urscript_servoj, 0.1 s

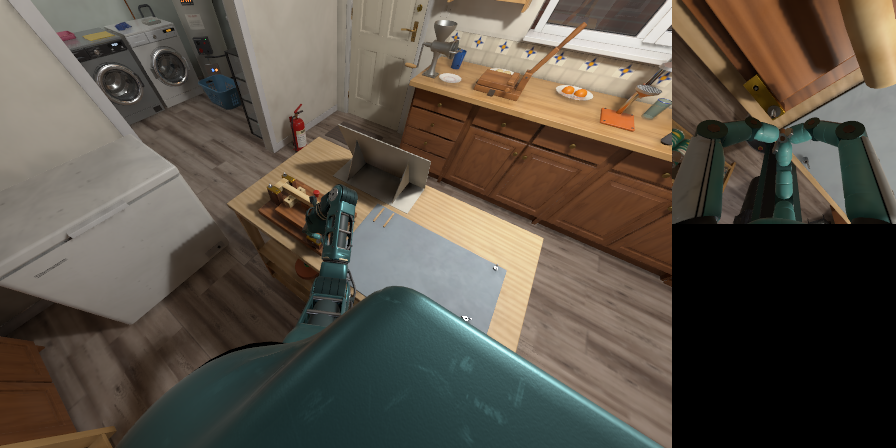R joints 60 32 79 41 -104 106, 376 -376 99, -1 0 -100, -90 -44 1, 9, tips 0 -15 136, 11 6 136, -9 5 136. Torso joints 765. Base. Head -53 54. Camera 75 -59 791, 35 -47 -81, -80 -60 0
servoj([1.0512, 0.5642, 1.3715, 0.7171, -1.8133, 1.8537])
rq_move(239)
set_thumb([0.000, -0.015, 0.136])
set_index([0.011, 0.006, 0.136])
set_middle([-0.009, 0.005, 0.136])
set_torso([0.765])
set_base([0.000, 0.000, 0.0000])
set_head([-0.9250, 0.9417])

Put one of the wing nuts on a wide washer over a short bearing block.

servoj([1.0201, 0.5946, 1.3211, 0.7298, -1.8209, 1.8151])
rq_move(255)
set_thumb([0.000, -0.012, 0.134])
set_index([0.008, 0.002, 0.133])
set_middle([-0.008, 0.005, 0.135])
set_base([0.000, 0.000, 0.0003])
